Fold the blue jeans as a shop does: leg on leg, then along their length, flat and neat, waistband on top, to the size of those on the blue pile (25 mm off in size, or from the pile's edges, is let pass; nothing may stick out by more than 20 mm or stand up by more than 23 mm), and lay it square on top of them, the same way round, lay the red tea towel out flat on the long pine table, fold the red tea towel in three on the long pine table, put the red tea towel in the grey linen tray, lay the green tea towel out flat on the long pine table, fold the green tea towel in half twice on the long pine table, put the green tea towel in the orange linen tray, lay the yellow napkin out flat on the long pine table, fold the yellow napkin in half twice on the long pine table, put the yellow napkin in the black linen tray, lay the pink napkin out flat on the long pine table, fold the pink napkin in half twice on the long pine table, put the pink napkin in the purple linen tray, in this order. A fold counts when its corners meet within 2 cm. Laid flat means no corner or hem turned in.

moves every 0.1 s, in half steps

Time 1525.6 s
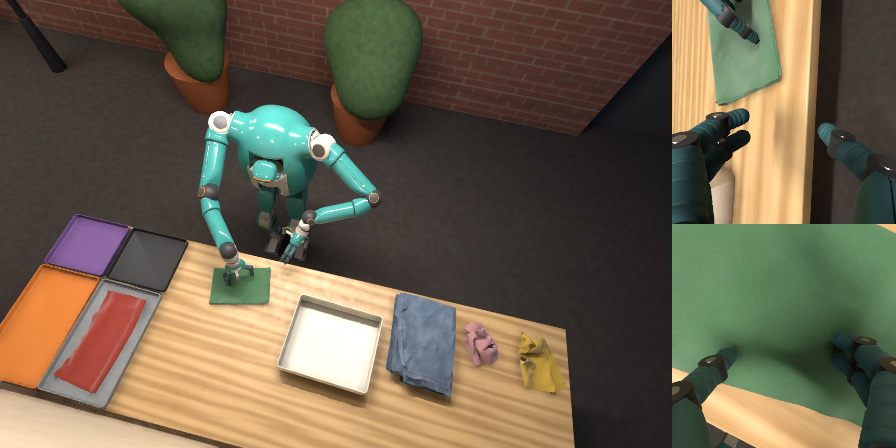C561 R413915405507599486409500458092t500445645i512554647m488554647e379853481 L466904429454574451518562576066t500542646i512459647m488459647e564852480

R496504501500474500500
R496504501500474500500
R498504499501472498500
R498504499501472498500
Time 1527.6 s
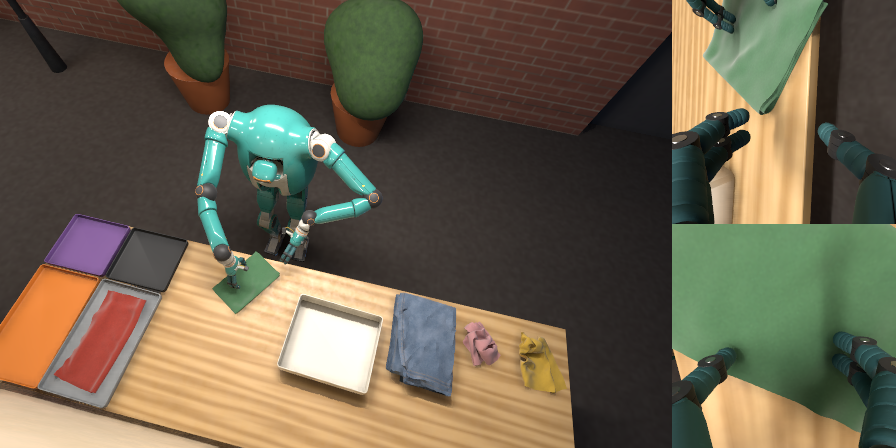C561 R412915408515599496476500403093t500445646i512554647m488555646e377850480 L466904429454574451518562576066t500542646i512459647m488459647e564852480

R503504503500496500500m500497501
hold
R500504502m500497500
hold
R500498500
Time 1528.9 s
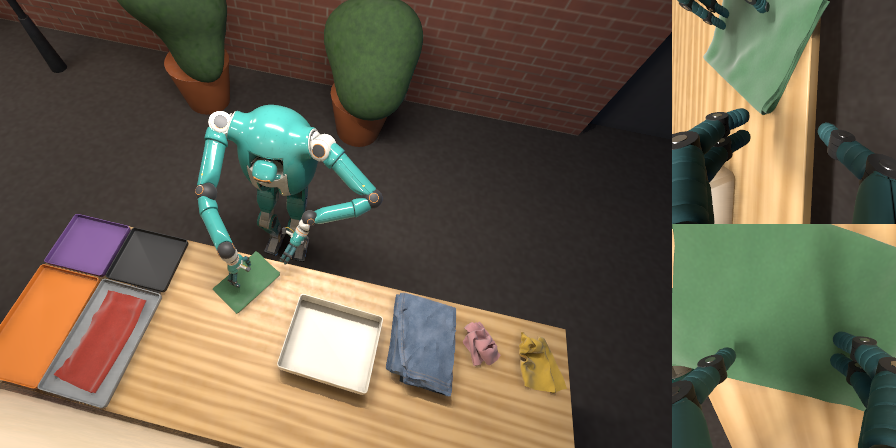C561 R416910408512599493456499410092t500444646i512554647m488554647e378848479 L466904429454574451518562576066t500542646i512459647m488459647e564852480

R526500496500530502500
R524500498500530502500
R520500497501530504500
R514500497501526504500
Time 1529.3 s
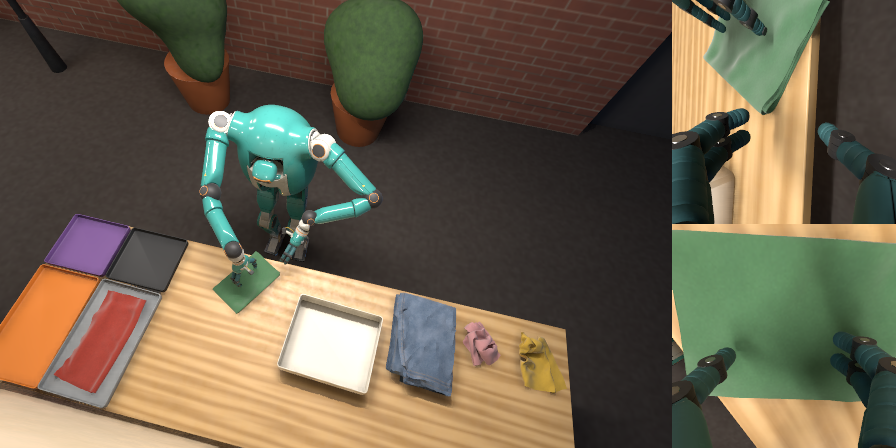C561 R421910407508599492437499422093t500444646i512554647m488554647e383847478 L466904429454574451518562576066t500542646i512459647m488459647e564852480

R508504498500522502500
R502512500500514502500
R500520500
R498520500
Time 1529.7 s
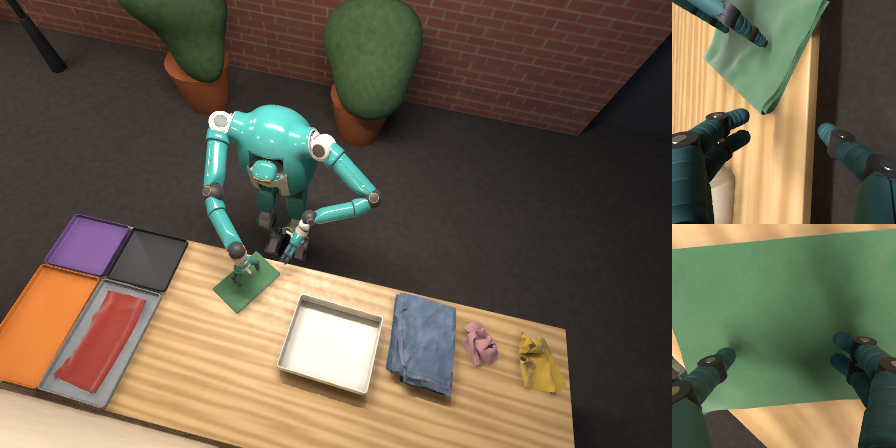C561 R422912406506599491429498430093t500444646i512554647m488554647e386848478 L466904429454574451518562576066t500542646i512459647m488459647e564852480

hold
hold
hold
R500502500
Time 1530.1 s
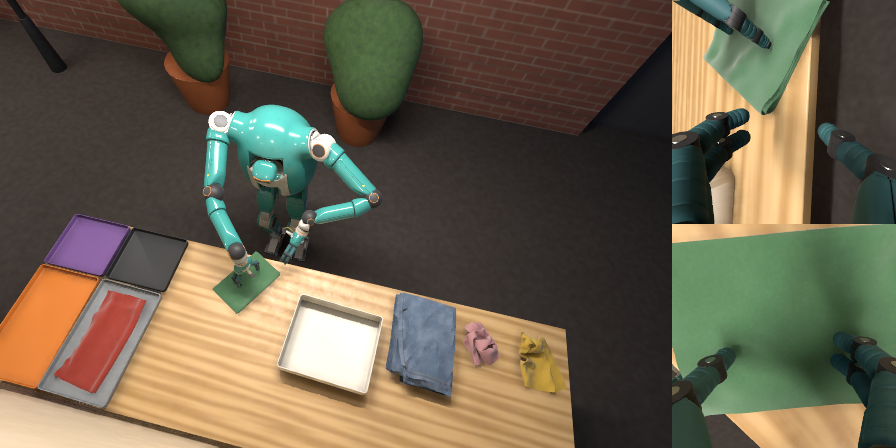C561 R422913407506599491429498430093t500444646i512554647m488554647e386848479 L466904429454574451518562576066t500542646i512459647m488459647e564852480

R502504500
R502506500
hold
R500504500
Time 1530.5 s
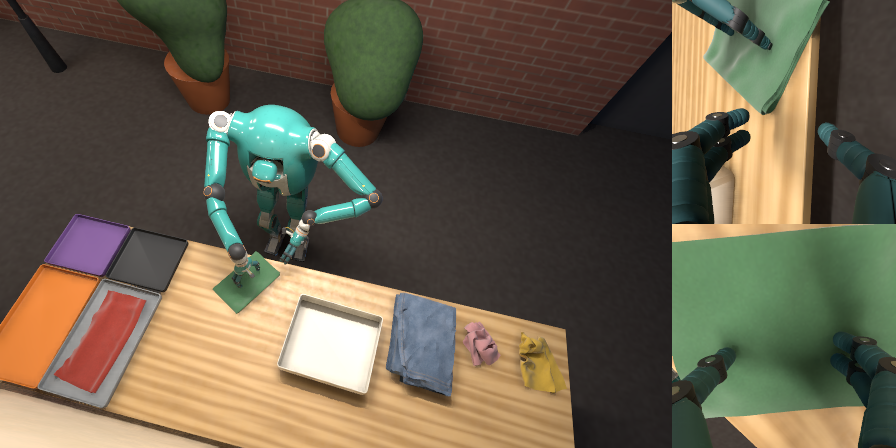C561 R422914406506599491429498430093t500444646i512554647m488554647e386848479 L466904429454574451518562576066t500542646i512459647m488459647e564852480

R500506500
hold
R500502500
Rt500501500
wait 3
R500502500
R500504500
hold
R500504500
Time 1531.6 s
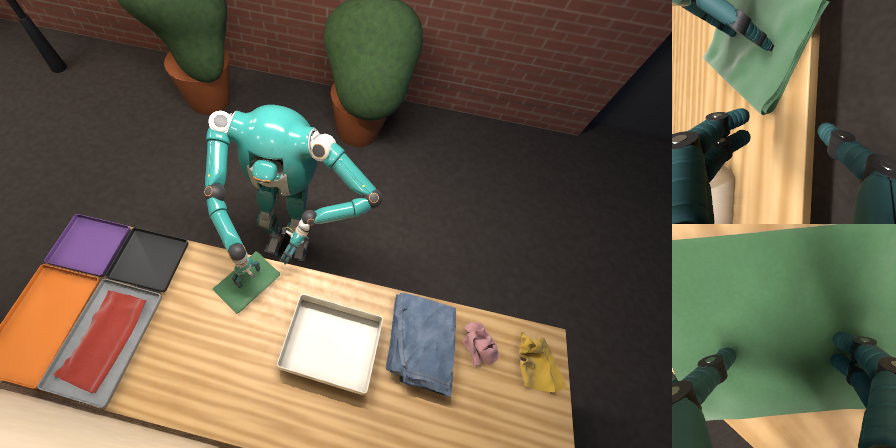C561 R422915407506599491429498429092t500445645i512554647m488554647e387849479 L466904429454574451518562576066t500542646i512459647m488459647e564852480

R500506500m500501500
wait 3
R498504500
R496504501500496500500
R494504501500492500500
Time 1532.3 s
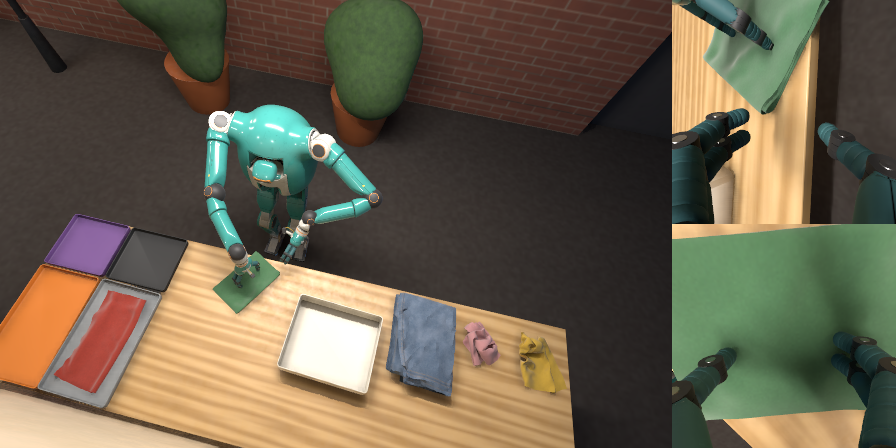C561 R422915407506599491431498428092t500445645i512554647m488554646e387849479 L466904429454574451518562577066t500542646i512459647m488459647e564852480

R491504504500488500500
R487504507500484500500
R485506508500480500500
R486506510500478500500
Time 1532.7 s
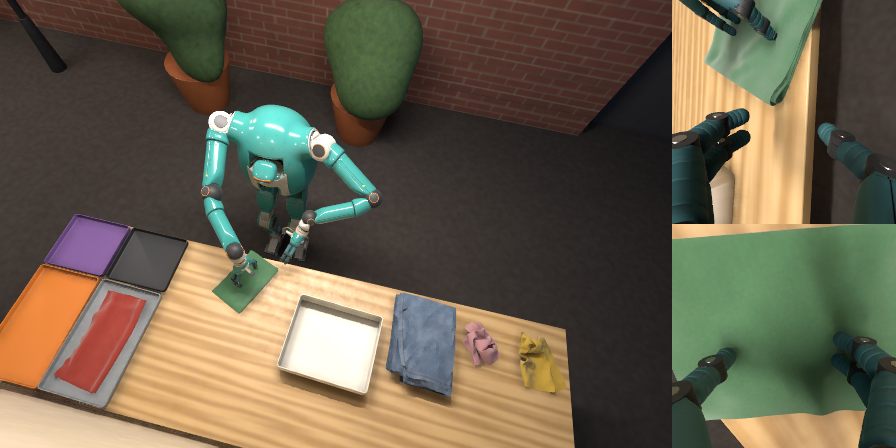C561 R420915408507599492440498420092t500445645i512554647m488554646e383850479 L466904429454574451518562576066t500542646i512459647m488459647e564852480

R486506512500476500500
R486506512500476500500t500499500
R486506512500476500500
R486506512500478500500
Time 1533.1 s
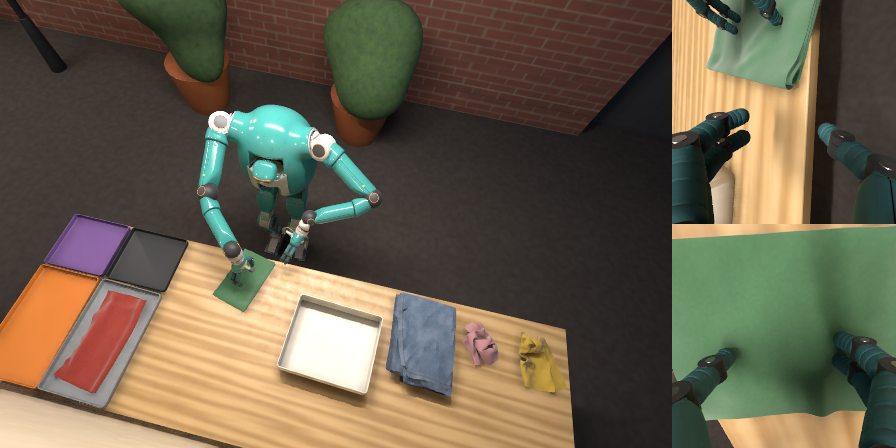C561 R418915410509599493455498411093t500445645i512554647m488555646e378851480 L466904429454574451518562577066t500542646i512459647m488459647e564852480

R486506512500478500500m500499501
R489508513500476502500
R489506513500476502500
R489506513500478500500
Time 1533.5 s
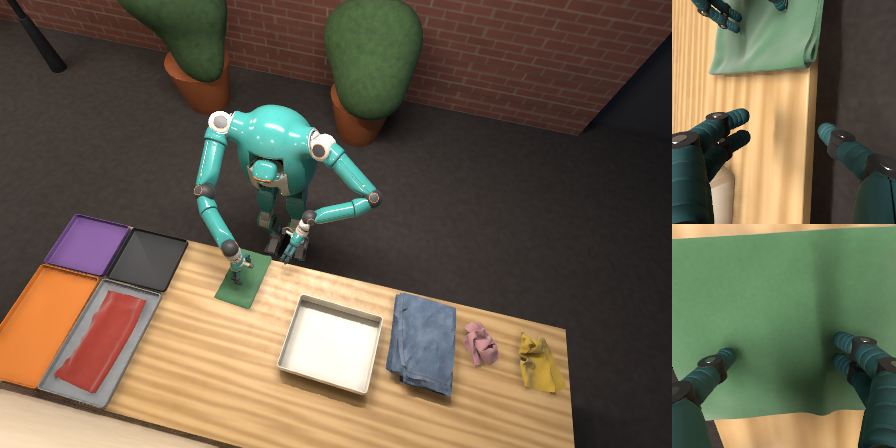C561 R416915413510599494470497405093t500445645i512554647m488555647e374851481 L466904429454574451518562577066t500542646i512459647m488459647e564852480

R491508513500482500500m500498500
R493508512500486500500
R494506510500488502500
R495506505500492502500t500499501
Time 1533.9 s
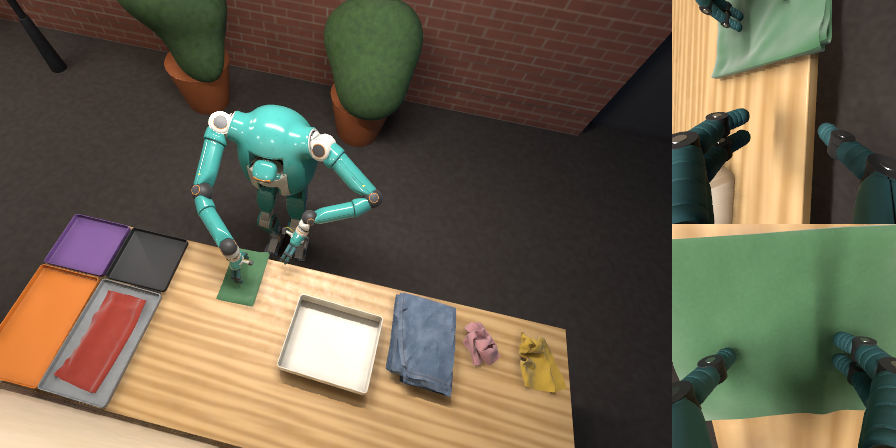C561 R415915414510599495479497402092t500445645i512554647m488555647e372852482 L466904429454574451518562577066t500542646i512459647m488459647e564852480

hold
Rm500497500
hold
Rt500499500
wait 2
R498494500t500507500i500492500m500491500 L490502502
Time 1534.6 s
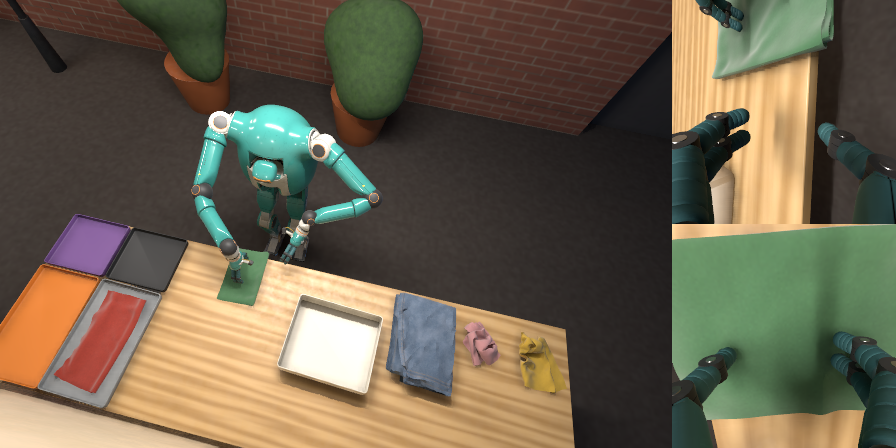C561 R415915414510599495480498402092t500445646i512554647m488554647e372852482 L466904429454574451518562577066t500542646i512459647m488459647e564852480

R496482501t500511500i500488500m500488500 L477504506500502502500
R496468501496500499500i500488500m500489500 L463506507499502502500
R495462503493500498500t500507500i500495500m500495500 L457506509497502503500
R490468517484498496500t500494500i500499500m500499500 L457508511497502503500
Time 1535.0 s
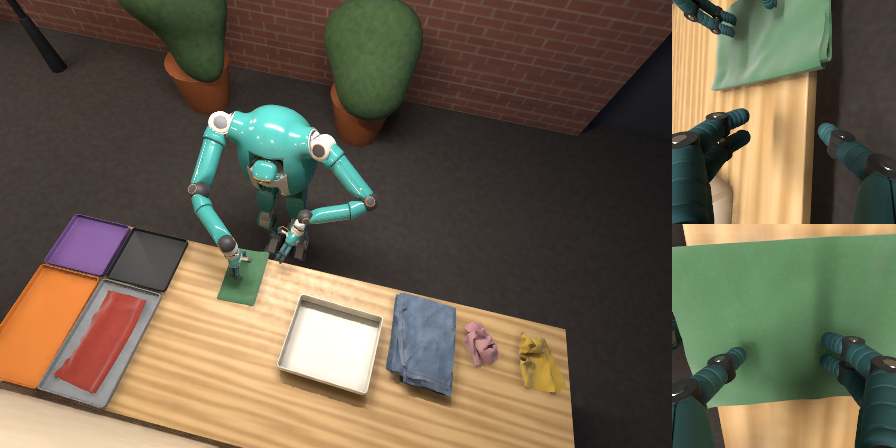C561 R414909415511599493480495402070t500455646i512543647m488542647e367850482 L459905430452573451518563576066t500542646i512459647m488459647e559857478

R483476533474498494500t500505499i500492499m500491499 L461506510
R477482549468498494500t500498499i500498500m500499500 L467504510499502502500
R475484558467498492500t500504499 L472500511
R481488564469498491500t500502500e419534573 L476502510499502502500
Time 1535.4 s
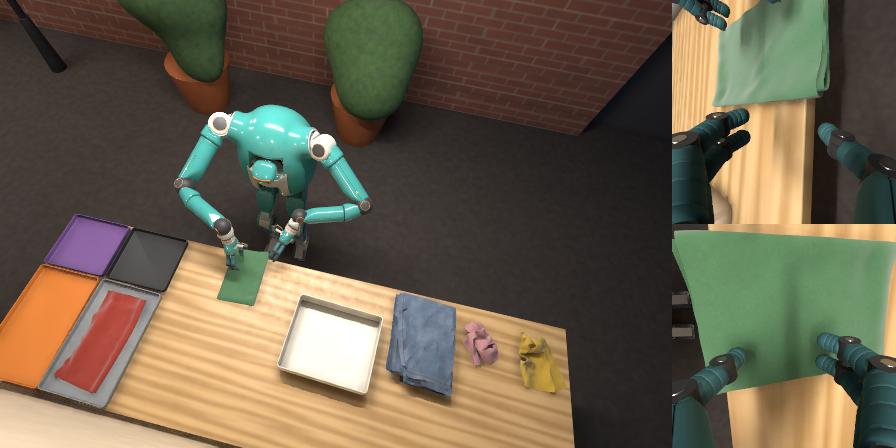C561 R409904424515594471481474405068t500455645i512540647m488540646e348855493 L452906432450571451518564575066t500542646i512459647m488459647e554862476

R485494565469498491500e432536576 L477502508497502503500
R490500560469498493500e442534574 L475506508
R493504553469496493500e452530574 L472506511499500502500
R493512547470494495500 L468504512499502504500
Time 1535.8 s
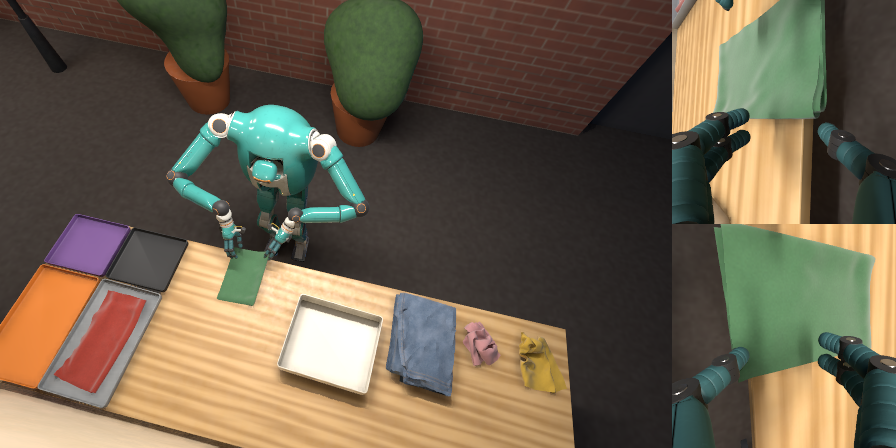C561 R407903436521584450480454414066t500458645i512541647m488541647e335862510 L446906434448570450518566573066t500542646i512459647m488459647e550866476

R494516543468492496500 L470504512
R498522535472492497500 L472508513499502502500
R498522527477494498500 L476508512499502502500
R500518518483496498500 L483506508
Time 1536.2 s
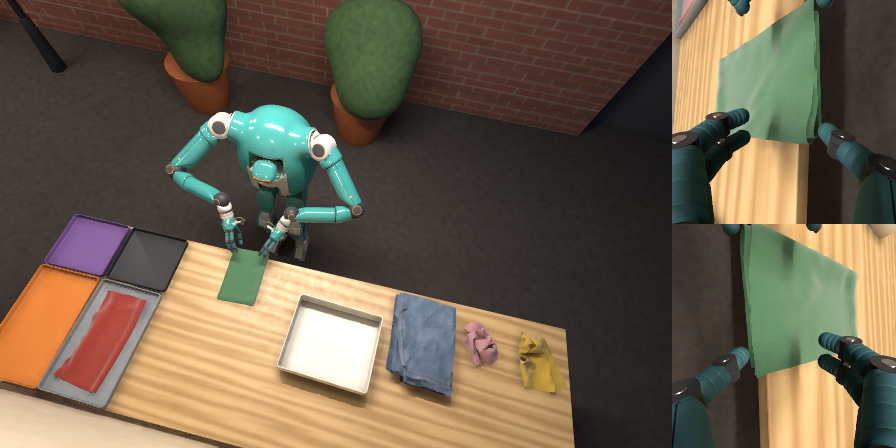C561 R406907444526571435483437424066t500458645i512541647m488541647e329868524 L440907437446568450517567572066t500542646i512459647m488459647e545870476

R501512512489498499500 L487504507500502502500
R502506508494498499500 L493502504
L498502500500500500500
hold
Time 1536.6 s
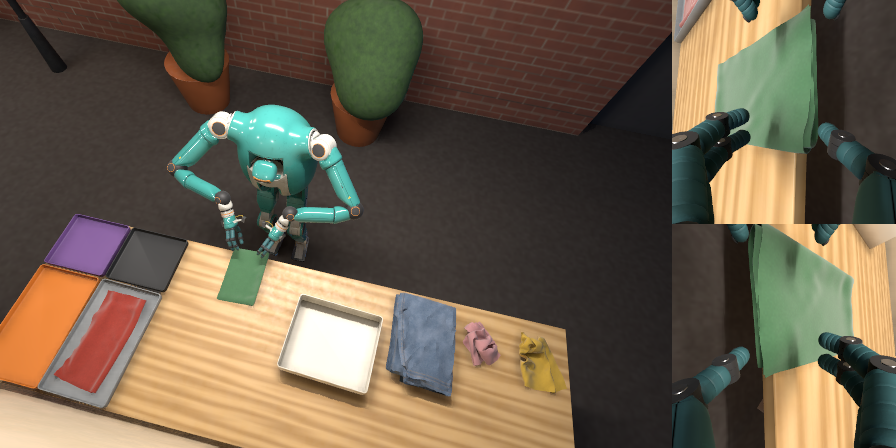C561 R406908445527567431484433428066t500458645i512541647m488541647e329871529 L438908438445568451517567572066t500542646i512459647m488459647e544871476

R500500498
hold
R500506500 L500504500
R502512500 L498510500
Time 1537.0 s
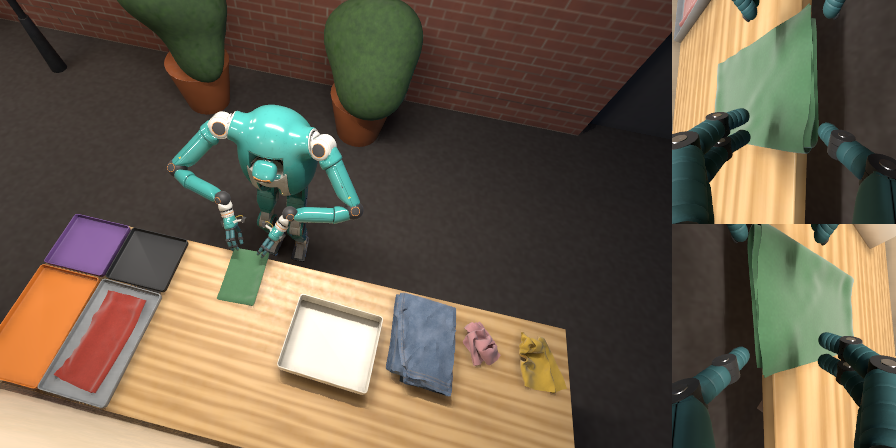C561 R406909445527567431484433428066t500458645i512541647m488541647e329871529 L438908438445568451517567572066t500542646i512459647m488459647e544871476

R504518499 L498516500
R504520501 L500518500
R504522499 L501522498
R501524498 L499524496e497516513
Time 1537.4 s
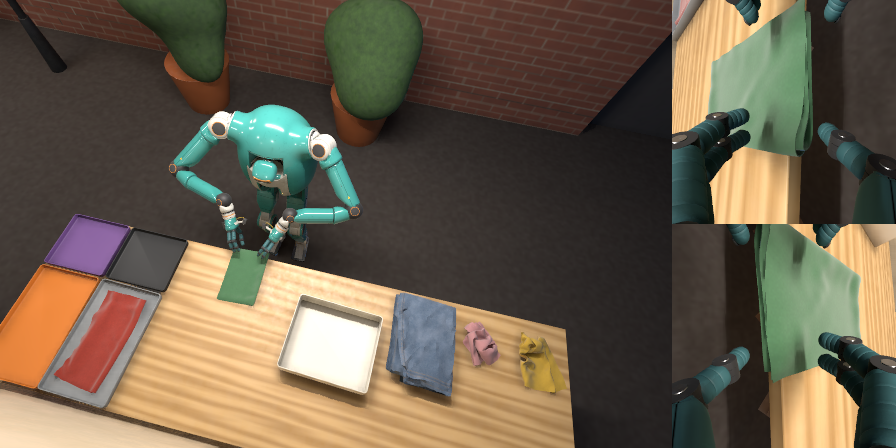C561 R407913445527567431484433428066t500458645i512541647m488541647e330873529 L438912437445568451518567572066t500542646i512459647m488459647e544873477

R500526492 L499524494e496522517
R497524488 L500524490e494522518
R496520483 L496520483
R492514475 L494516475
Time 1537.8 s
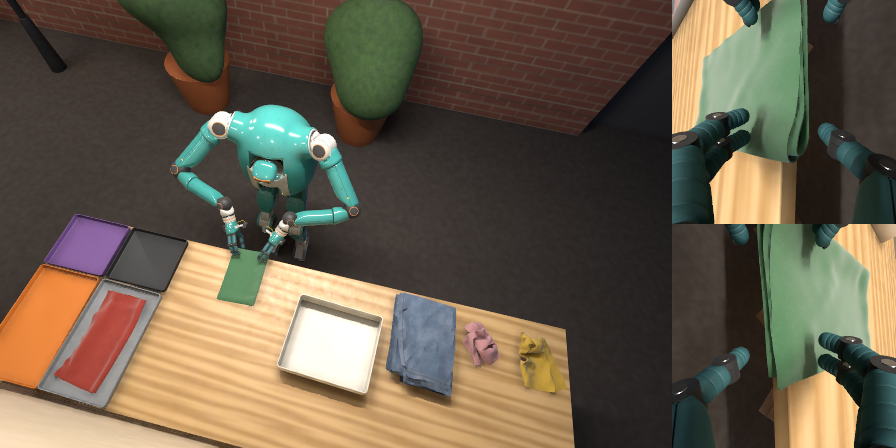C561 R406918443527567431484433428066t500458645i512541647m488541647e332874529 L437917435445568451518567572066t500542646i512459647m488459647e542877480

R493508471 L492508469
R493502471 L495502470
R495496481 L497494480
R498490492 L498490492
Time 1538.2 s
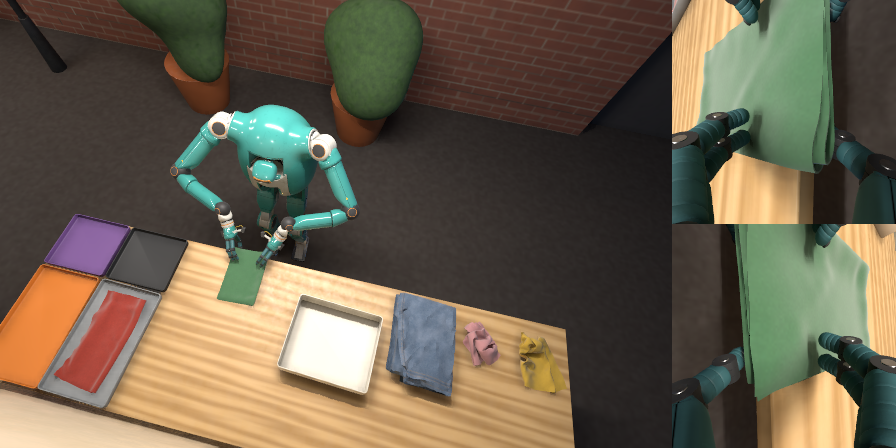C561 R405919437528567432484433427066t500458645i512541647m488541647e332873526 L436918429445568451518567572066t500542646i512459647m488459647e541875477

R500482498 L500484498
R500478500 L498480499
R500480500 L498482499
R500486500 L500486500
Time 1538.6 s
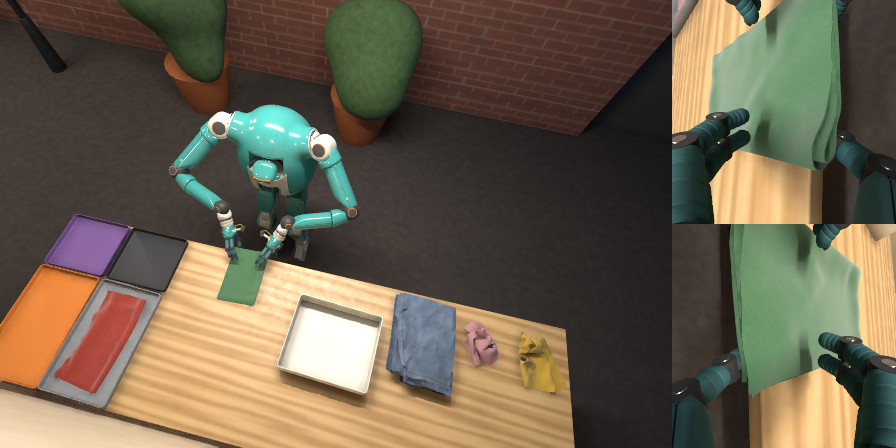C561 R405915437528567431484433428066t500458645i512541647m488541647e332871525 L436914429445568451517567572066t500542646i512459647m488459647e540874475

hold
hold
hold
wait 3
R501502506t500502500i500498500m500498500 L501502504t500498500i500502500m500502500
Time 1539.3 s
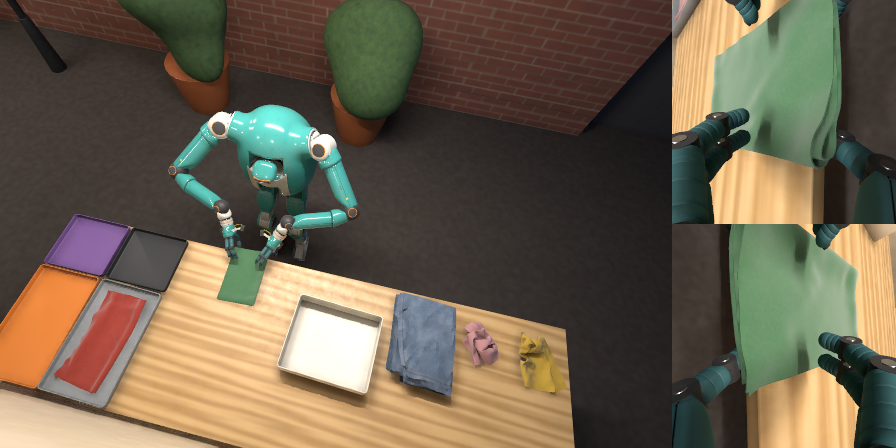C561 R405914437527567431484433428066t500458645i512541647m488541647e331871524 L436913429445568451517567572066t500542646i512459647m488459647e541873475

R502504510t500510500i500490500m500490500 L502502508t500490500i500510500m500510500
R503504512t500512500i500488500m500488500 L503502512t500488500i500512500m500512500
R502502510t500512500i500488500m500488500 L503500512t500488500i500512500m500512500
R502498508t500504499i500497499m500497499 L502498508t500496499i500503499m500503499
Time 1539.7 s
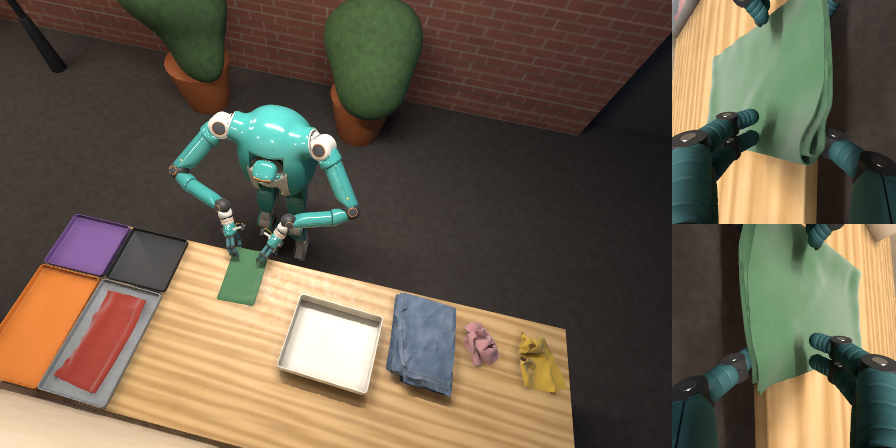C561 R406914439527567431484433428045t500469646i512530647m488531647e331872526 L436914431445568451517567572045t500531646i512470647m488470647e541874476

R501492504t500512497i500491498m500491498 L500494502t500487497i500510498m500510498
R500490498t500503500i500498500m500498500 L500492498t500496499i500503499m500503499
R498490492t500510498i500491499m500492499 L499492494t500489498i500508499m500508499
R497494488t500497502i500501501m500500501 L498494490t500504501i500499501m500499501
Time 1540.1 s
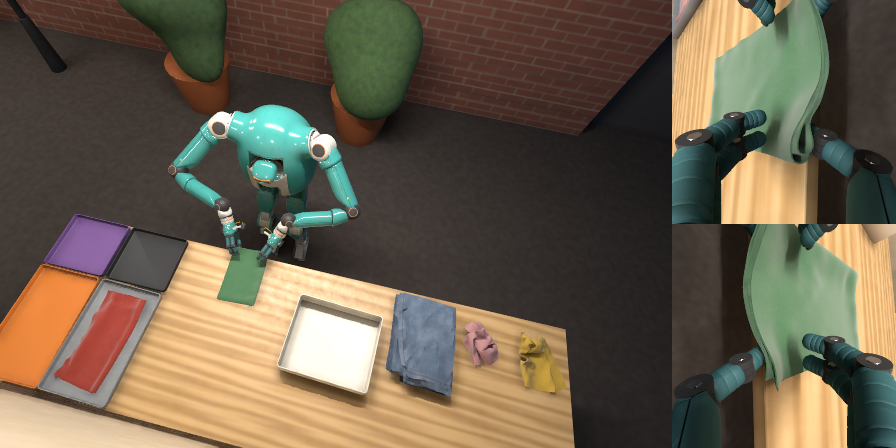C561 R406913439528567431484433428032t500476644i512525646m488525646e331871525 L436912431445568451517567572030t500523644i512476646m488476645e541873476

R497496488t500497501 L499496488
R500498492 Li500497501
L500500498t500502501
R500502500t500497501
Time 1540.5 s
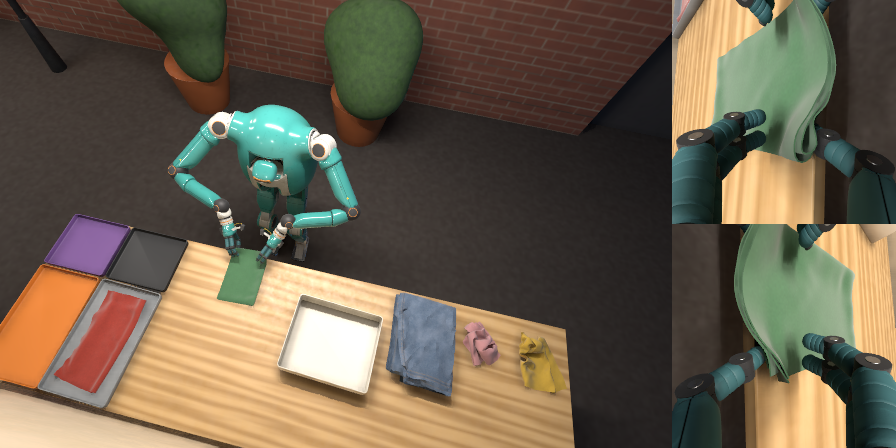C561 R405912437528567431484433428033t500475645i512526647m488525646e331870524 L436911429445568451517567572035t500526645i512475647m488475646e541873475

hold
Rt500502501i500496500m500496500 Lt500497500i500504500m500504500
Rt500504500i500495500 Lt500495500i500505500m500505500
R500502502t500504500i500495500m500495500 L499502502
R502502501t500505500i500495500m500495500 L499502504t500495500i500505500m500505500
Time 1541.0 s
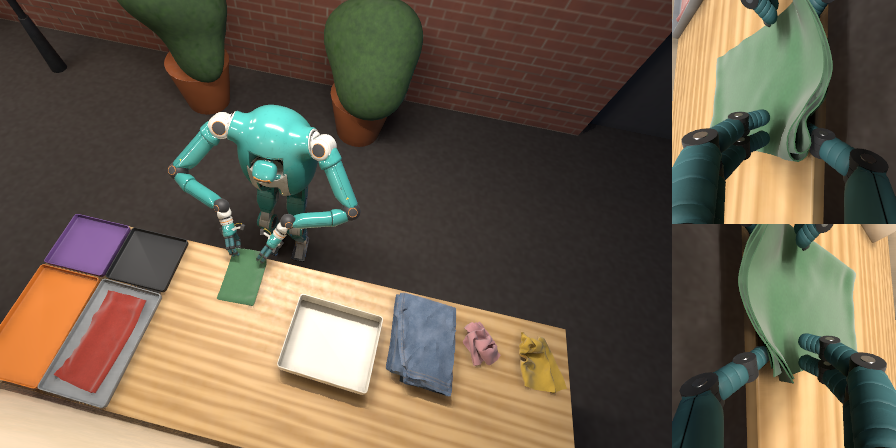C561 R405912437527568432484433427025t500478645i512521647m488521646e331870524 L436912430445568451517567572026t500522645i512479646m488479646e541873475

R503502503t500504500i500495500m500495500 Lt500495500i500505500m500505500
R501502504t500504500i500495500m500495500 L501502504t500495500i500505500m500505500
R501502504t500505500i500495500m500495500 L501504504t500495500i500505500m500505500
R501504504i500495500m500495500 L501504504t500495500i500505500m500505500
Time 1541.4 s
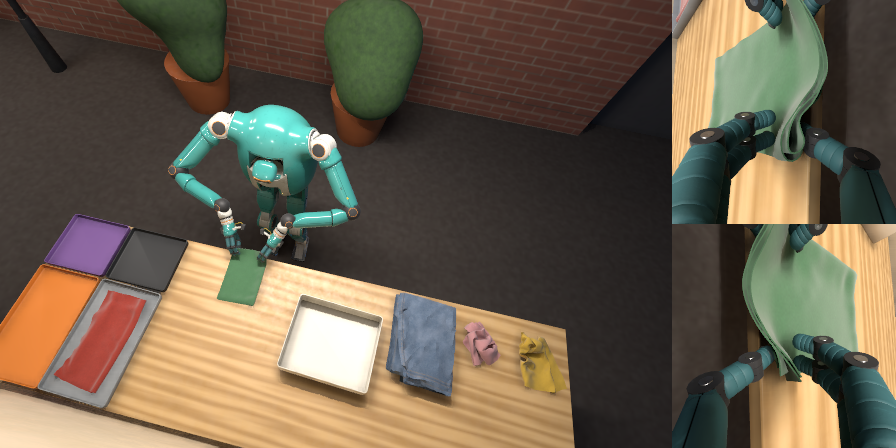C561 R406913438527567431484433428014t500484645i512516647m488515646e331871525 L436912431445568451517567572014t500516645i512485647m488485646e541873475

R501504504t500504500i500495500m500495500 L501502504t500495500i500505500m500505500
R500504502t500504500i500495500m500495500 L501502504t500495500i500505500m500505500
R500504502t500504500i500495500m500495500 L501502504t500495500i500505500m500505500
R501504504t500505500i500495500m500495500 L501502504t500495500i500505500m500505500
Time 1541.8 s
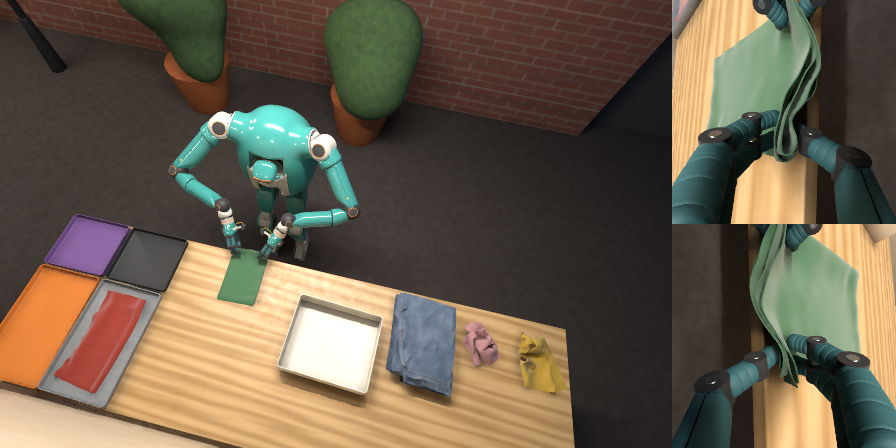C561 R406914439527567431484433428004t500488645i512510647m488510647e331871525 L436913431445568451517567572004t500511646i512490647m488490647e541874476

R501504504t500505500i500495500m500495500 L503504503t500495500i500505500m500505500
R501504504t500505500i500494500m500495500 Lt500494500i500506500m500506500
Rt500506499i500493499m500494499 L500504502t500498499i500507499m500507499
R501504504t500501499i500492499m500492499 Li500508499m500509499
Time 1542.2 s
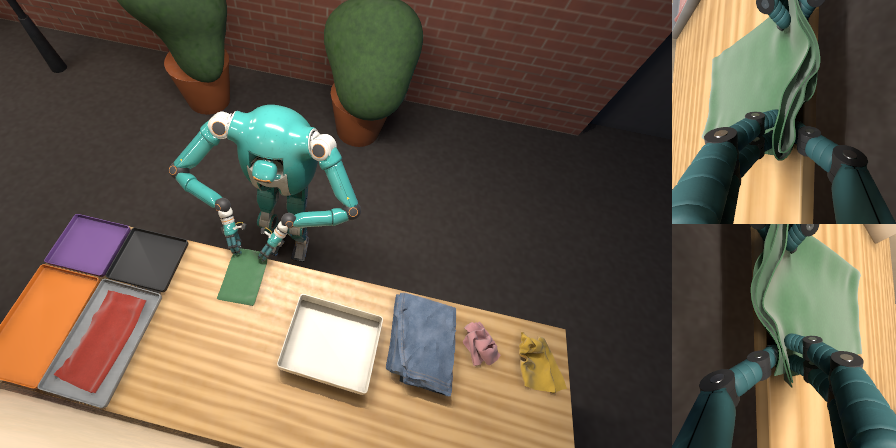C561 R406914439527567431484433428002t500489647i512508648m488509648e331872526 L436913432445568451518567572004t500512647i512492648m488491649e542874477

Rt500507497i500493497m500493497 L499504504t500491496i500507497m500508497
R501506506t500517492i500486493m500486493 Lt500479491i500513493m500514493
R499506506t500527486i500479489m500479489 L501504504t500471485i500519489m500520489
Rt500529483i500476487m500476487 Lt500468482i500523488m500524487
